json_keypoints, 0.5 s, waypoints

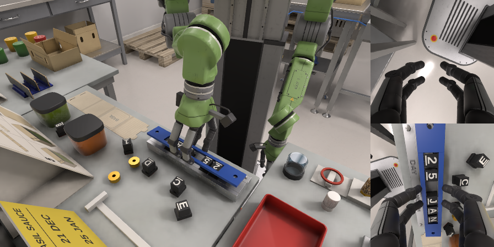R 435 8 905, 13 -4 -99, 96 -25 14, 39, tips 18 -27 146, 18 27 146, -18 27 146, -18 -27 146. L 126 194 577, 0 0 -100, -93 -36 0, 30, tips 18 23 147, 18 -23 146, -18 -23 146, -18 23 146. Base. Camera 802 169 1317, -70 -34 -64, -41 91 -3
{"right": {"points": [419.3, 13.1, 1023.7, 406.7, 15.3, 900.8, 463.0, 0.3, 908.9], "thumb": [18.4, -27.4, 146.3], "index": [18.4, 27.4, 146.2], "middle": [-18.4, 27.3, 146.2], "ring": [-18.4, -27.5, 146.1]}, "left": {"points": [126.2, 194.5, 697.2, 102.9, 185.2, 577.2, 149.8, 203.6, 577.2], "thumb": [18.5, 23.1, 146.6], "index": [18.4, -23.2, 146.4], "middle": [-18.4, -23.2, 146.4], "ring": [-18.4, 23.3, 146.5]}, "base": [0.0, 0.0, 0.000]}

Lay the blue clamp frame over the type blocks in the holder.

{"right": {"points": [435.0, 8.9, 1011.8, 414.8, 13.0, 891.6, 456.7, 1.9, 892.0], "thumb": [18.4, -16.8, 143.3], "index": [18.4, 12.9, 142.2], "middle": [-18.4, 11.5, 141.3], "ring": [-18.4, -12.9, 142.1]}, "left": {"points": [126.4, 194.5, 697.2, 102.9, 185.2, 577.2, 150.0, 203.6, 577.2], "thumb": [18.4, 23.4, 146.9], "index": [18.4, -23.1, 147.1], "middle": [-18.4, -23.1, 147.1], "ring": [-18.4, 23.1, 147.1]}}
